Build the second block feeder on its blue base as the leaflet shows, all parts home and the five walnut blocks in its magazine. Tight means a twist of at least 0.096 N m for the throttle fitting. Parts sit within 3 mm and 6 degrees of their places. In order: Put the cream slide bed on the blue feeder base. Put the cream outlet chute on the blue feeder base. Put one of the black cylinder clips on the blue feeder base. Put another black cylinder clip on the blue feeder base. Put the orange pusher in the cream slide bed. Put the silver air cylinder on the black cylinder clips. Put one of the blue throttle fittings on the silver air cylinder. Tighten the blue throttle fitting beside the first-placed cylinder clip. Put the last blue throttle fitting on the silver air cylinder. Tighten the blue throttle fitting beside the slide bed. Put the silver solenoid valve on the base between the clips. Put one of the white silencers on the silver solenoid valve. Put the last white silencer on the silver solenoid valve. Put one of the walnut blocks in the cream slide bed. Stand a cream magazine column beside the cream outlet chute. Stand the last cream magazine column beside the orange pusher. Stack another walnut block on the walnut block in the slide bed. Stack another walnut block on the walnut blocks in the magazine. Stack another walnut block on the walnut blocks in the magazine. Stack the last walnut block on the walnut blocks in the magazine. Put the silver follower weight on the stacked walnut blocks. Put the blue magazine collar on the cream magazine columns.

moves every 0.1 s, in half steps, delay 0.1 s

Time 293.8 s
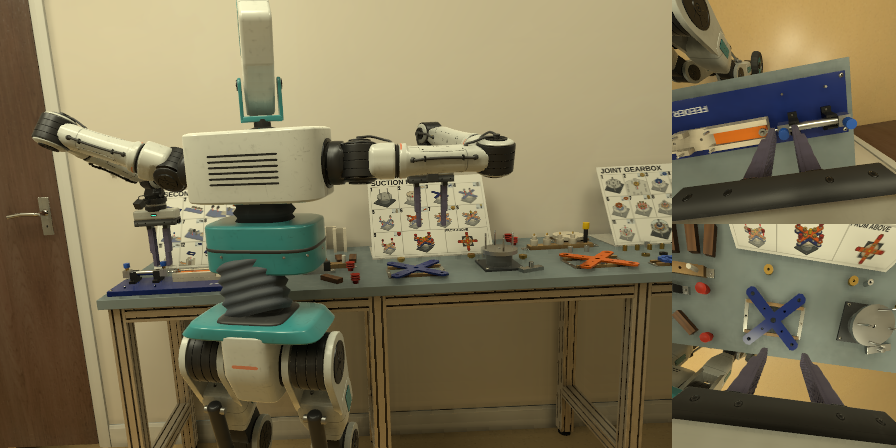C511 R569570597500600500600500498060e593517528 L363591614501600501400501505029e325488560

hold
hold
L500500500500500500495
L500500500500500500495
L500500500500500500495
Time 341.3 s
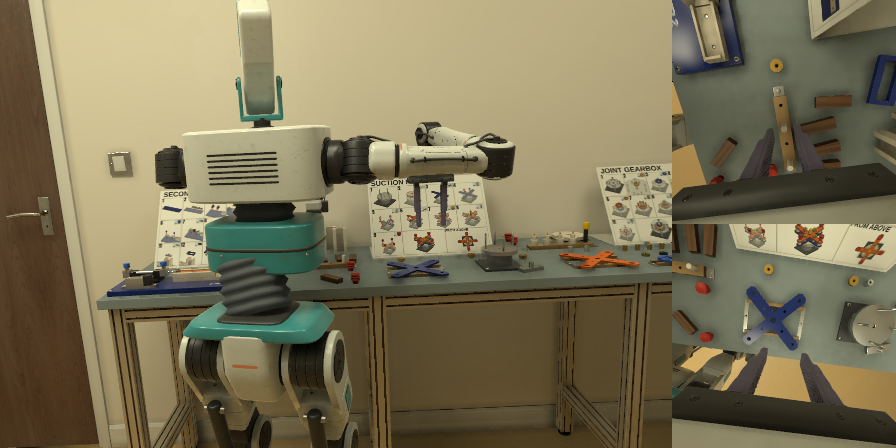C511 R569570597500600500600500498060e592518528 L483594638500600500502500600036e407527635

L500500500
hold
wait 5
L500508500
L498518500
L498528500
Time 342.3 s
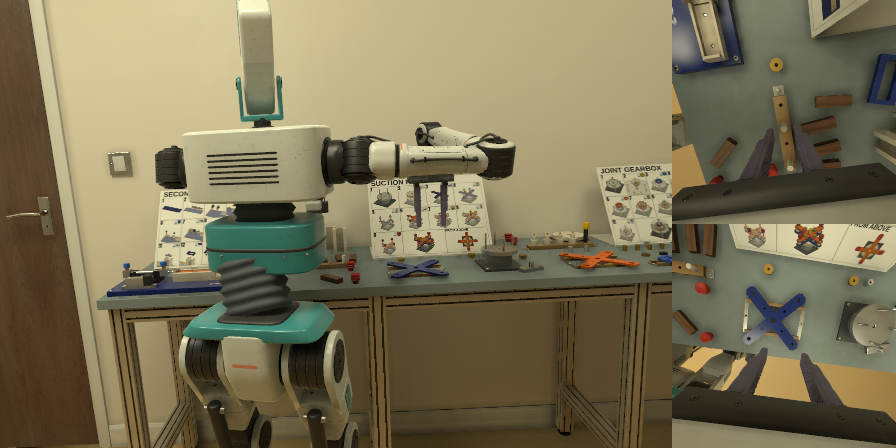C511 R569570597500600500600500498060e592518528 L483595638500600500502500600036e407528635

L498532502
L500528500
L500518498
L500508500
hold
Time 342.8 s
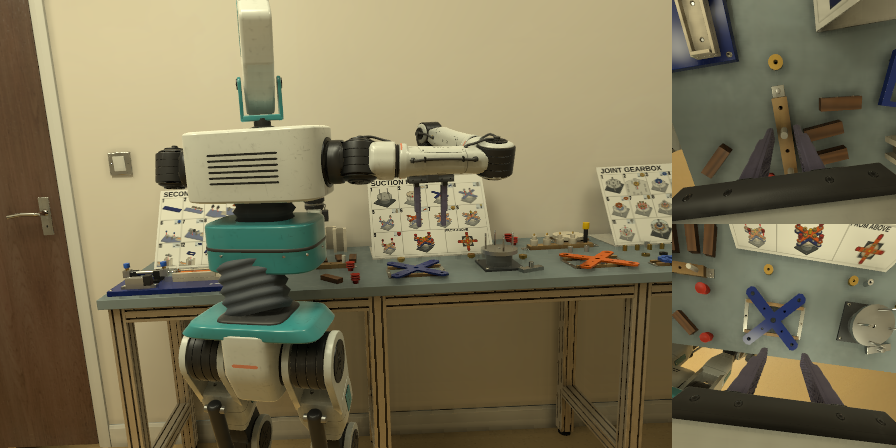C511 R569570597500600500600500498060e592518528 L482602638500600500502500600036e407531634

hold
hold
L500500500500500498464
hold
hold
hold
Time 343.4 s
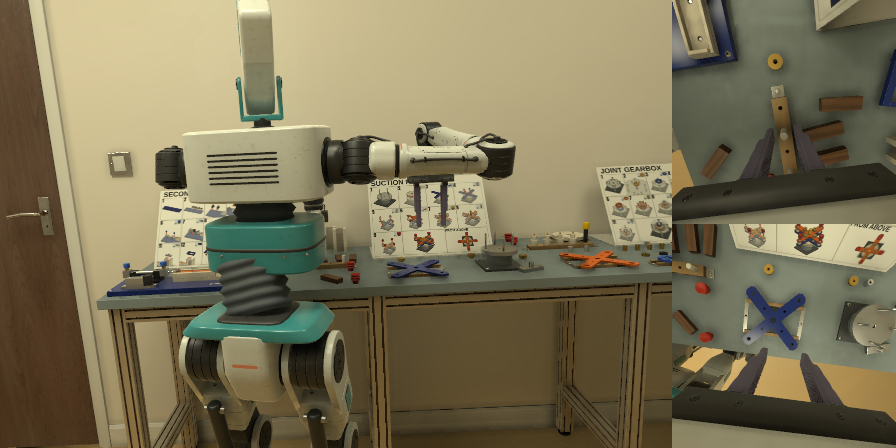C511 R569570597500600500600500498060e592518528 L482602638501600500502500600036e406531634

hold
hold
hold
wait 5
L500488500
L496472500
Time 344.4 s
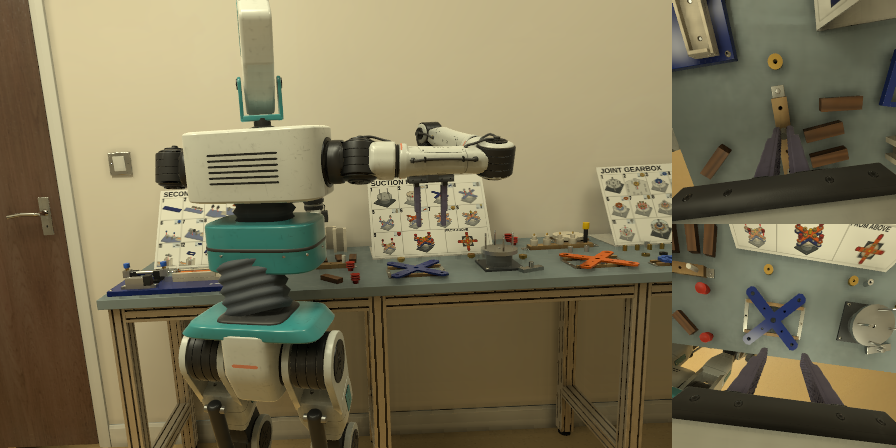C511 R569570597500600500600500498060e592518528 L482602638501600500502500600012e406531634

L482446498
L464428495
L440432489
L420448486
L410470484498500502500
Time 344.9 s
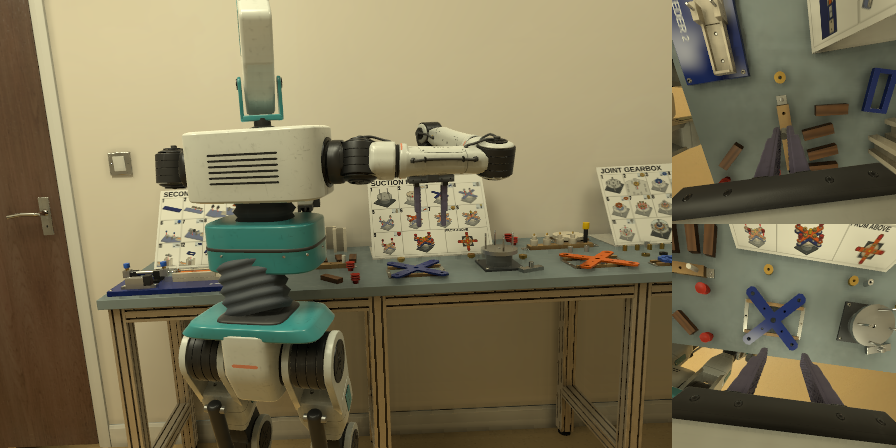C511 R569570597500600500600500498060e592518528 L472586637502600500502499600012e393523636

L404488482
L402496482
L400500480
L400500480
L400498480
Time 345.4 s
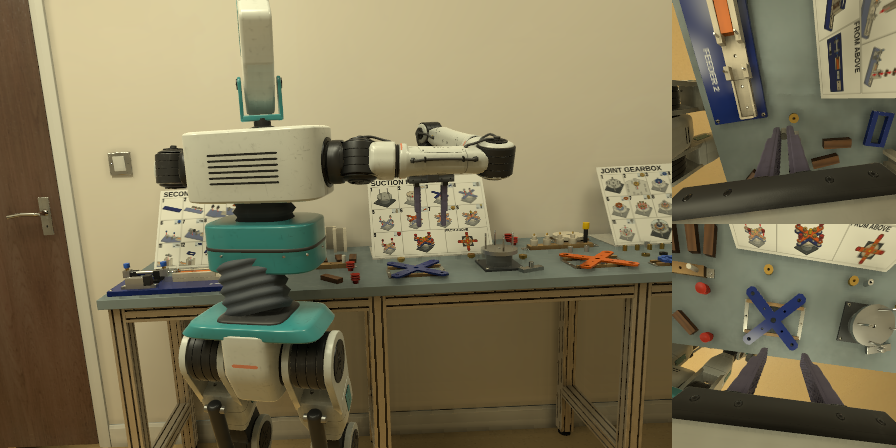C511 R569570597500600500600500498060e592518528 L445583632502600500502500600012e367522629

L400498480
L400498480
L400500480
L400500480
L402498480
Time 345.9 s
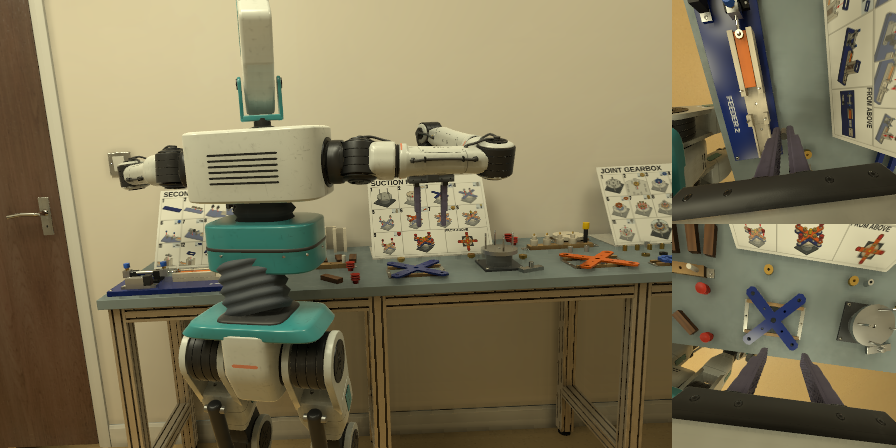C511 R569570597500600500600500498060e592518528 L417582627502600500502500600012e340520610

L404498480
L404498480
L404498480
L404498476
L405500468
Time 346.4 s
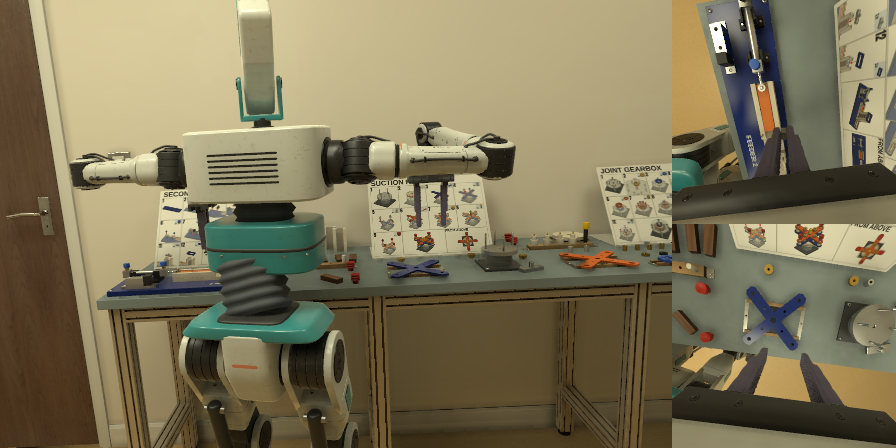C511 R569570597500600500600500498060e592518528 L390582621502600500502500600012e323515580

L407500464e480480376
Re500500500 L407500462
L407500460e502486380
L407502458
L411504454
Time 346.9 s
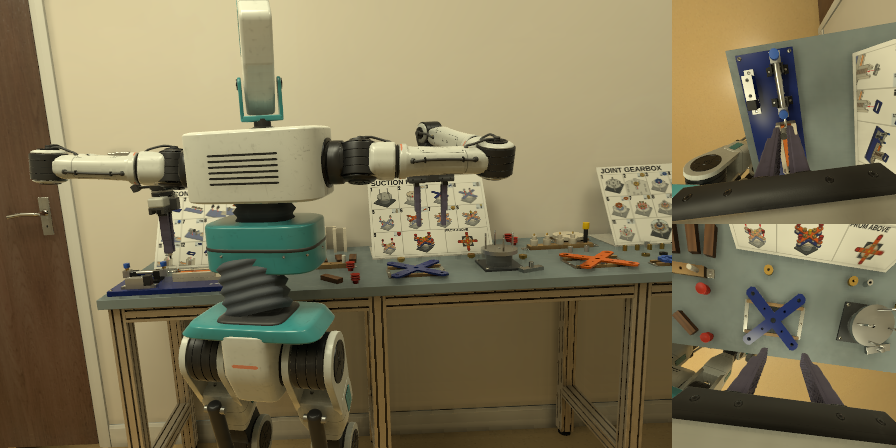C511 R569570597500600500600500498060e592519528 L365582611502600500502500600012e322509546

L413504448
L417512446e532494409
L427520451
L455528471
L484532490
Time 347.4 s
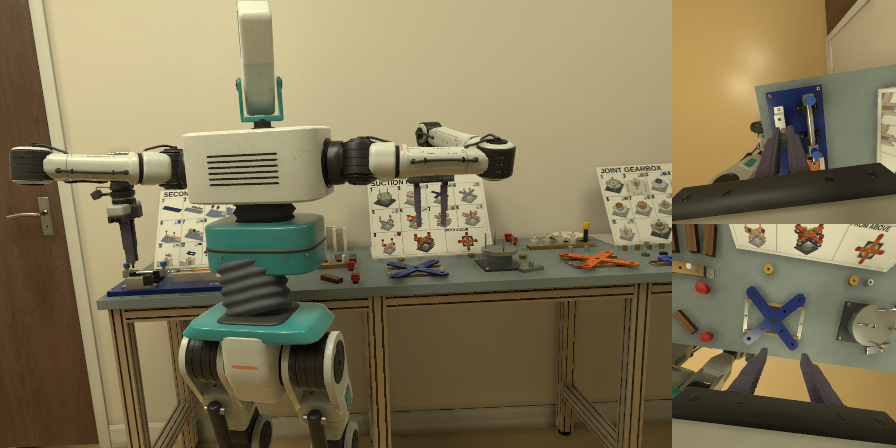C511 R569570597500600500600500498060e592519528 L343585598502600500502500600012e329507524

L498524500
L502510502
hold
hold
hold
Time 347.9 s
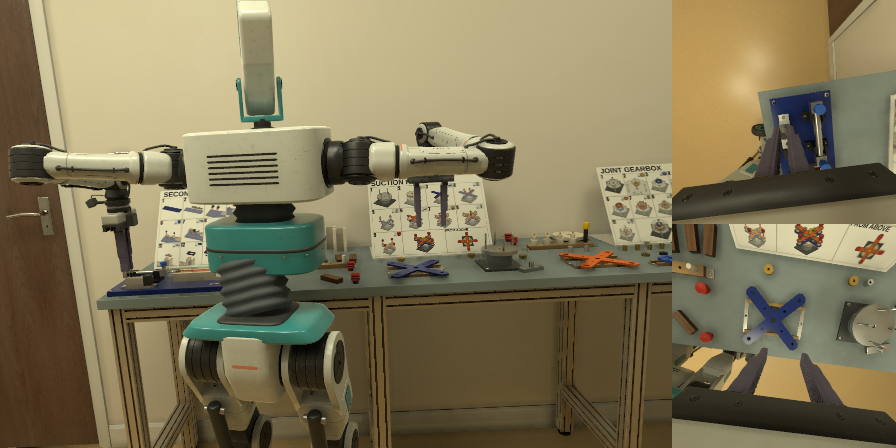C511 R569570597500600500600500498060e592519528 L342589597501600500502500600012e329507525

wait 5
L500500502
L502502504
L504504504
L502506502
L502506500
L500506500
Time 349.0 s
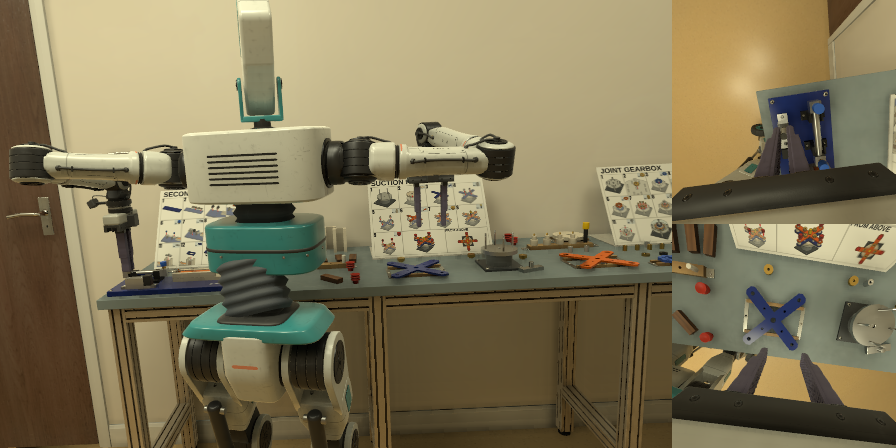C511 R569570597500600500600500498060e592519528 L343590598501600500502500600012e328507526

L500508500
L500510500
L500510500
L500508500
L500508500
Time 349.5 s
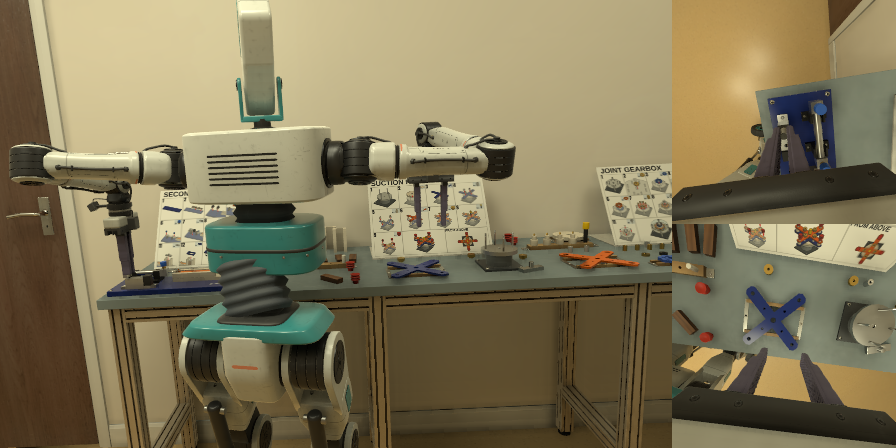C511 R569570597500600500600500498060e592519528 L343593598501600499502501600012e328507527

L500508500e498508502
L500510502
L500512502
R498500502 L500500500
L500500502
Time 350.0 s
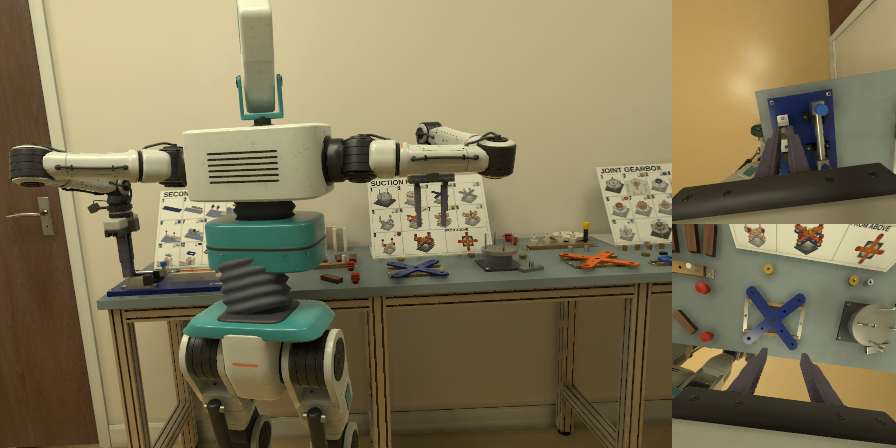C511 R569570597500600500600500498060e592518528 L343593598501600499502501600012e328508527

hold
hold
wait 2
L500500502500500500518
hold
hold
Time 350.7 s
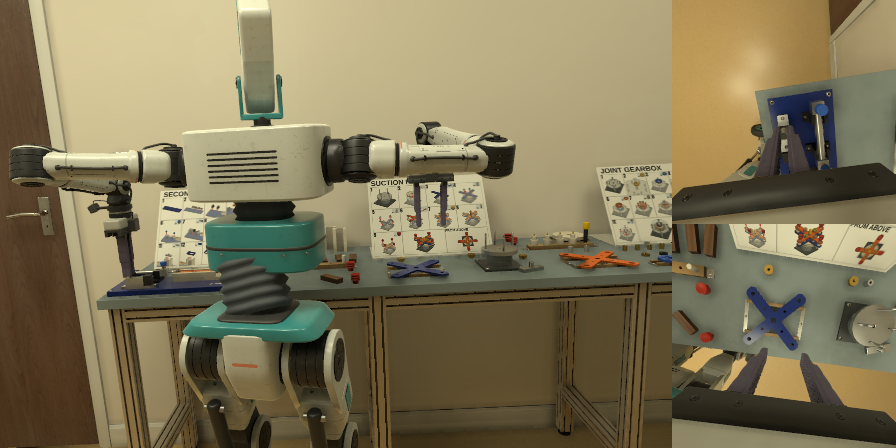C511 R569570597500600500600500498060e592518528 L343593598501600499502501600012e327508527

hold
hold
hold
hold
hold
L500484500
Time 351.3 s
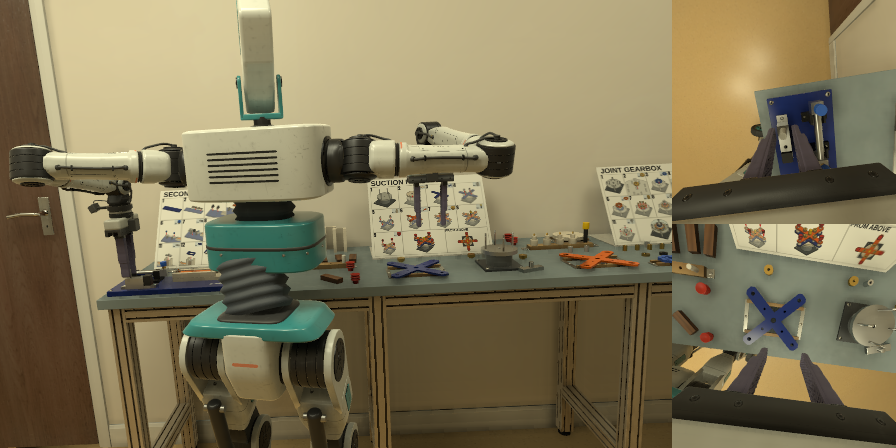C511 R569570597500600500600500498060e592518528 L343593598501600499502501600030e327508527

L504466502
L520454512
L543452525
L563470539
L575492549e472514583
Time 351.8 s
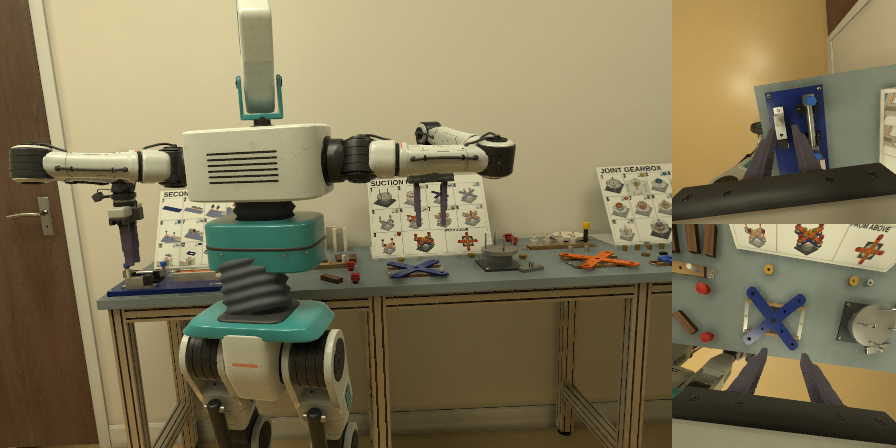C511 R569570597500600500600500498060e592518528 L349583602501600499502501600030e325507533

Re500498498 L581500552
L587500548e478518608
L591502536
L594504524
R502498500 L596502520
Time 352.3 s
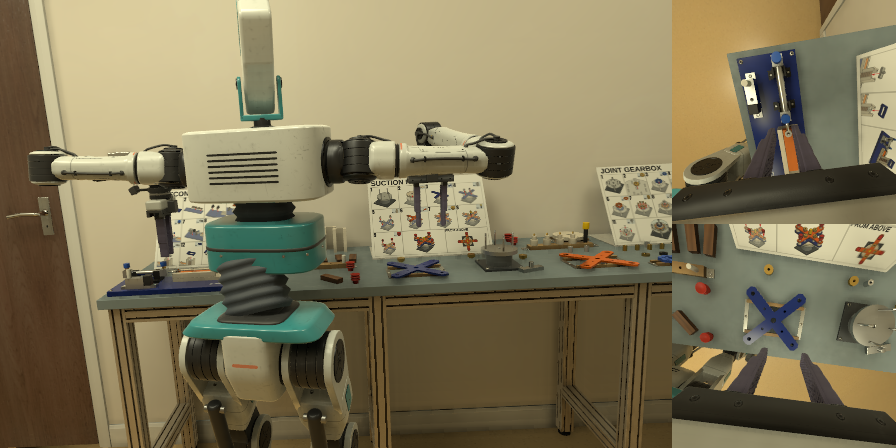C511 R569570597500600500600500498060e592518528 L373583614500600499502501600030e321512563

L596502520
L596502520
L594502520e540514617
L594502518
L596504516e562514609
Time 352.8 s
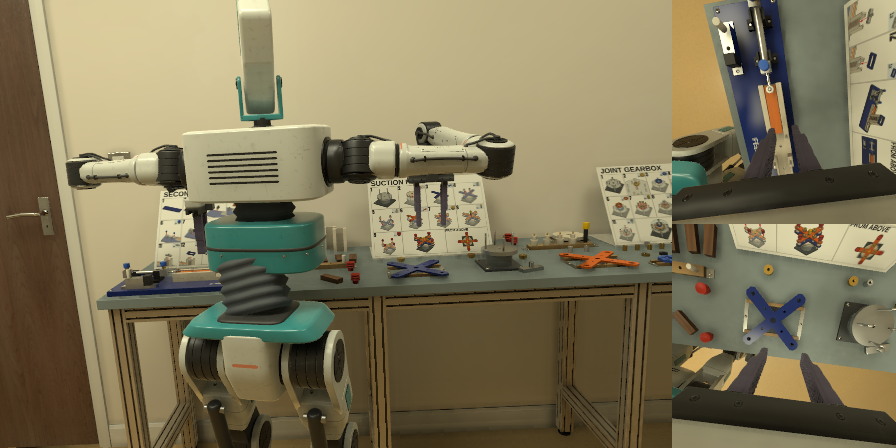C511 R569569597500600500600500498060e592516528 L400584619500600499502501600030e330517597

L596504516
L594500518
L594502518
L594504518e587506574
Re500504500 L596504518
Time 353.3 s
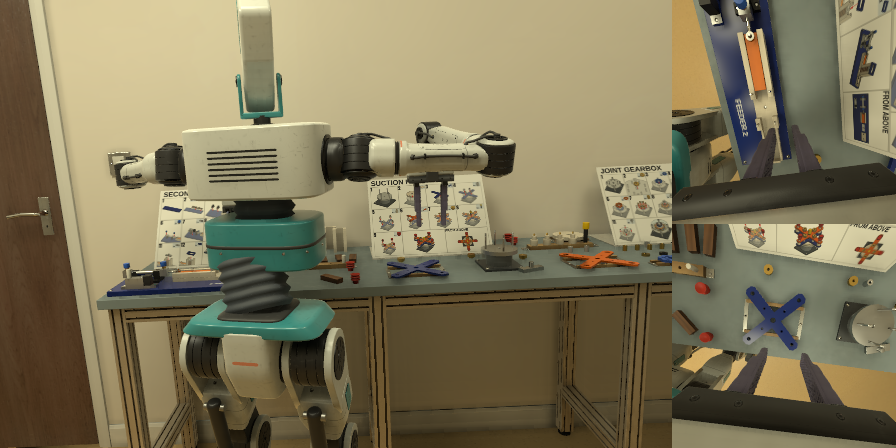C511 R569570597500600500600500498060e592518528 L426585624500600499502501600030e353521622

L596500518502502500500e593506554
L596502516
L596506516
L596504518
L594502518
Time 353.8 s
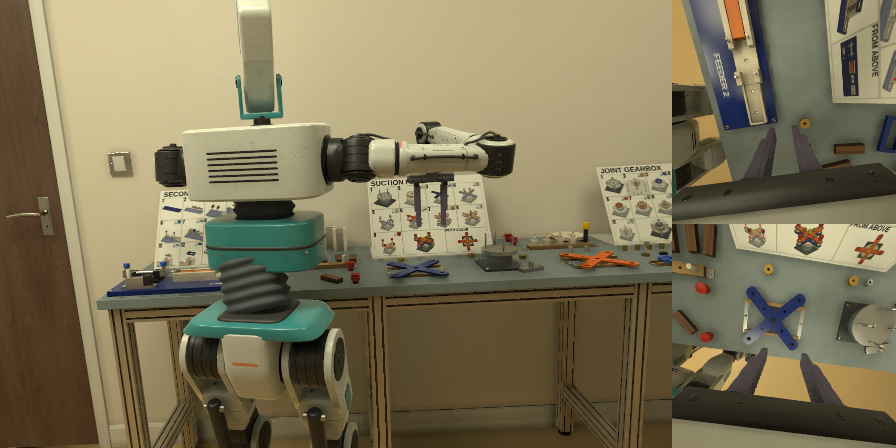C511 R569570597500600500600500498060e592517528 L453586628500600499503501600030e381522634

L594502518
L596502518
L596504518502500498500
L596504518
L596504520
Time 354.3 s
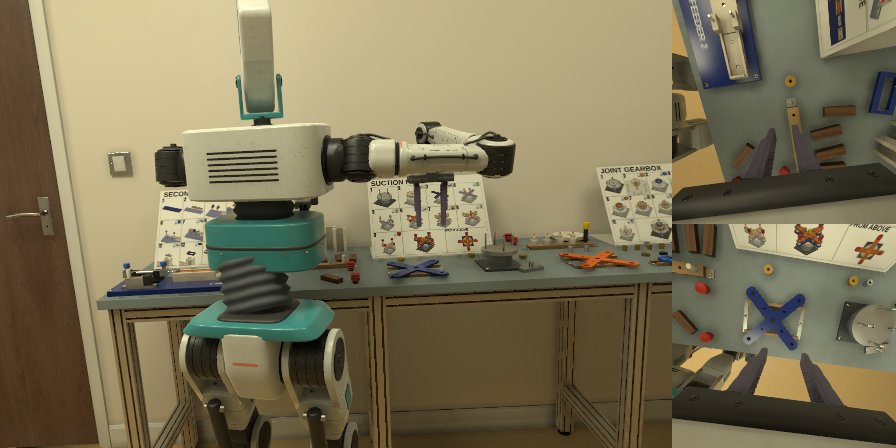C511 R569570597500600500600500498060e592517528 L480586633500600499503501600030e408523635

L594506520
L590516518
L580524516
L546532511
L514536506
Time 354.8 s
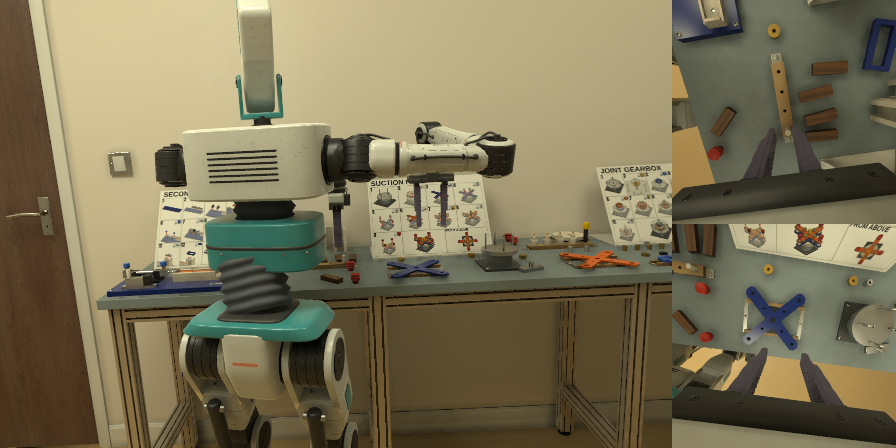C511 R569570597500600500600500498060e592517528 L504590637499600499503501600030e430524629

L498526504
L498510502
R500500500
L500502500
hold
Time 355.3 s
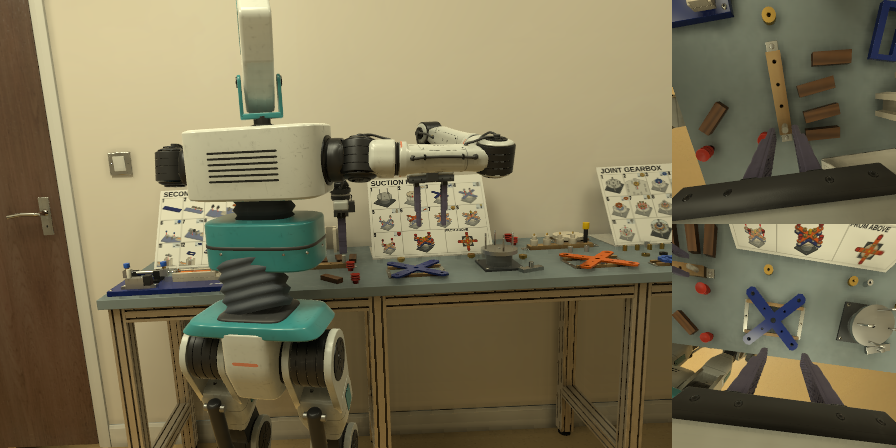C511 R569570597500600500600500498060e592517528 L504595637500600500503500600030e429525629

hold
hold
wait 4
L500506502
L500514502
L500522500
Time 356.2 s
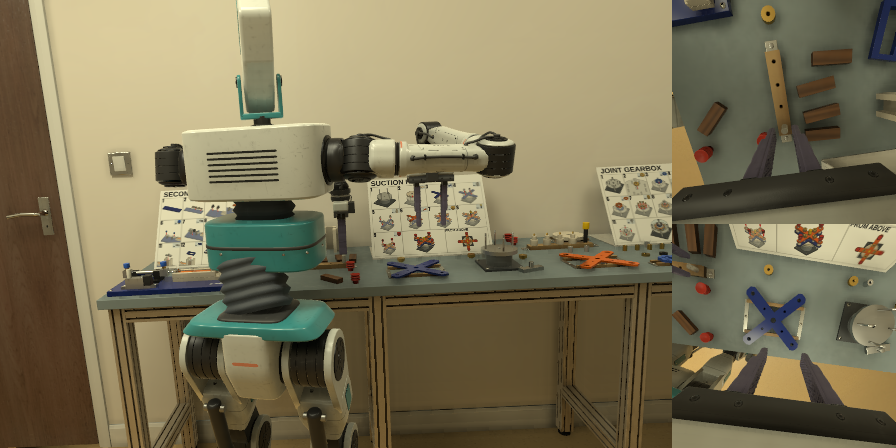C511 R569570597500600500600500498060e592517528 L504596638500600500503500600030e429526629

L502526502
L502522502
L500516502498498500500
L500508502
L500504500
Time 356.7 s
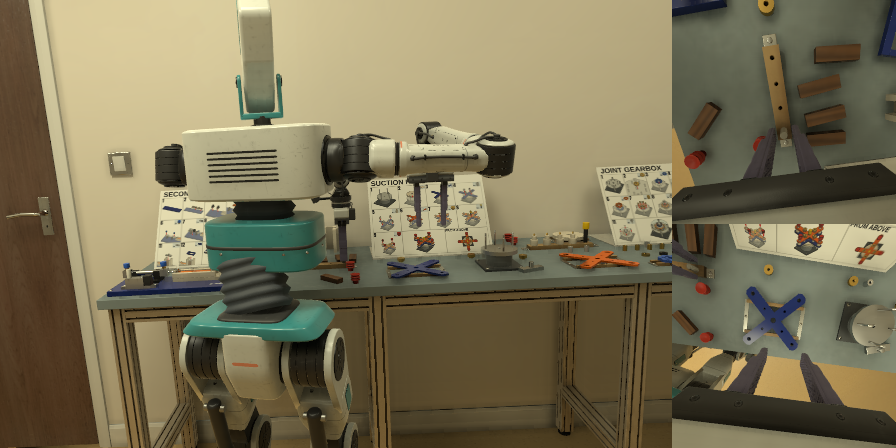C511 R569570597500600500600500498060e592517528 L504601638500600499502501600030e430529628

hold
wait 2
L500498500500500500470
hold
L500500500
hold
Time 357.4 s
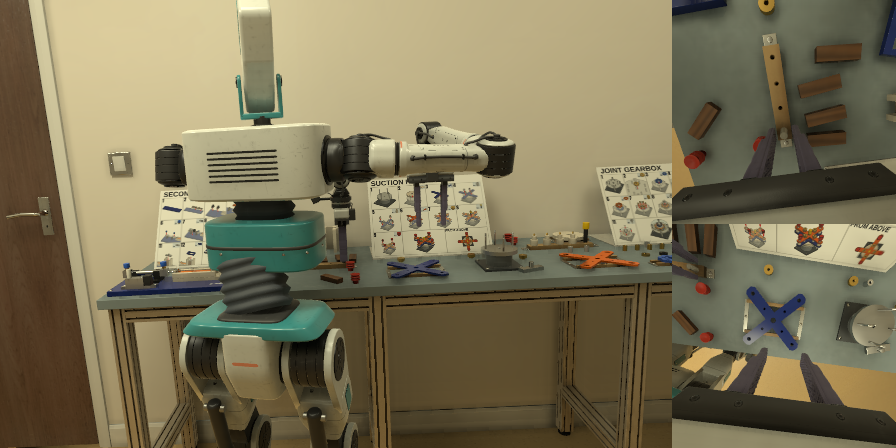C511 R569570597500600500600500498060e592517528 L504601638500600499502501600020e430529628

hold
hold
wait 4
L500488500
L496470500
L480446498
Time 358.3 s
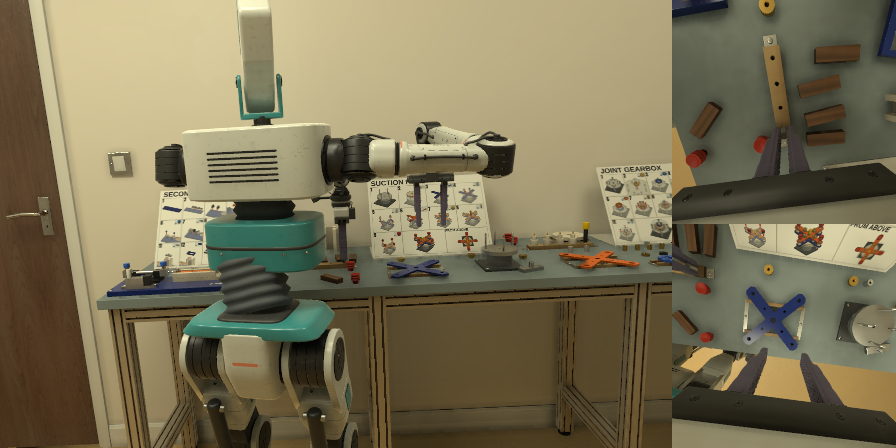C511 R569570597500600500600500498060e592517528 L504598638501600499502501600012e429527629

L458430495
L434434489
L416450488
L406472486
L400490486
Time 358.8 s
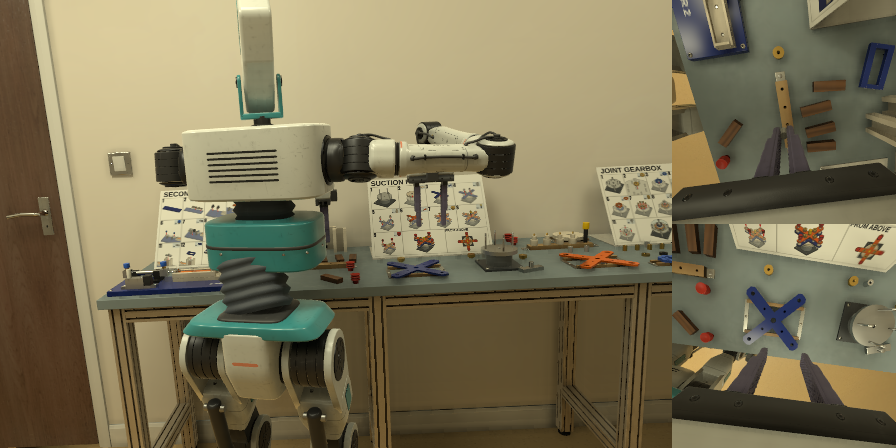C511 R569570597500600500600500498060e592517528 L485584636501600500502500600012e409521635

L398498484
L398500482
L398500484
L396500484
L396500484
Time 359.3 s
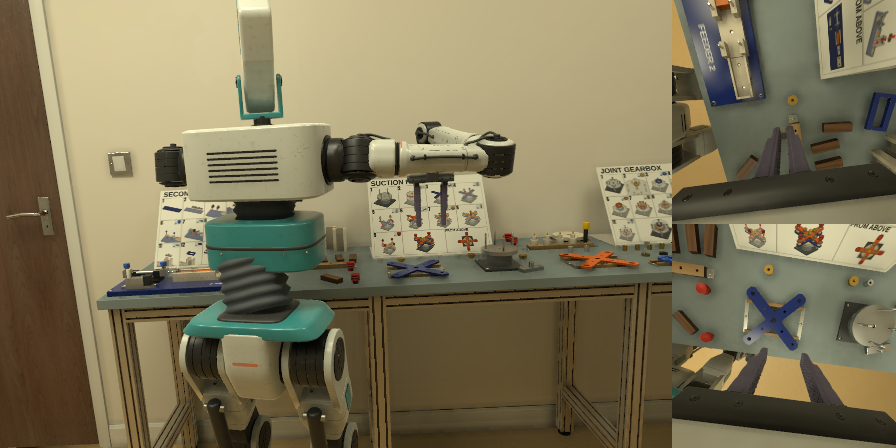C511 R569570597500600500600500498060e592517528 L457583631501600500502500600012e381521634

L398500484
L400500484
L400500484
L400498484
L400498484
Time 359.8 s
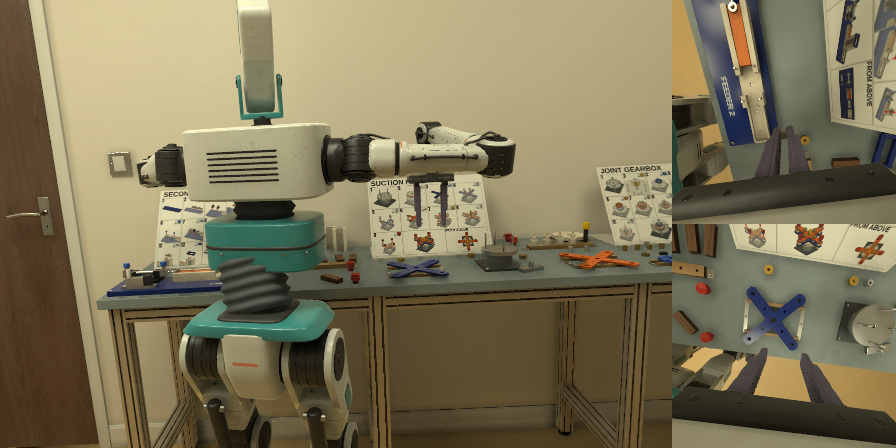C511 R569570597500600500600500498060e592517528 L429582627501600500502500600012e354520622

L398498482
L398498482
L400498484
L402500484
L402500482
